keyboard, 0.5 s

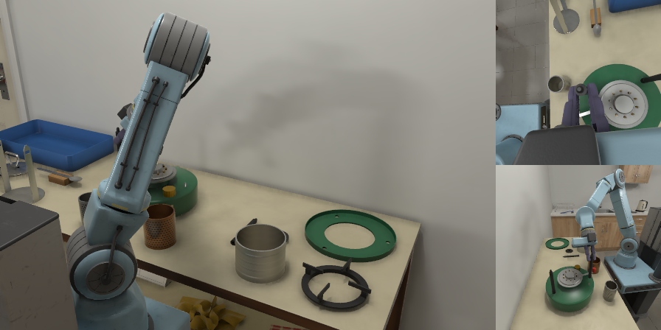R -327 446 1158, -65 71 26, 37 0 93, 12. Camera 668, 0 41 91, 100 -1 0

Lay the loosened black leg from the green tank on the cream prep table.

> d17 r7 s1 k1 e3 l2 x12
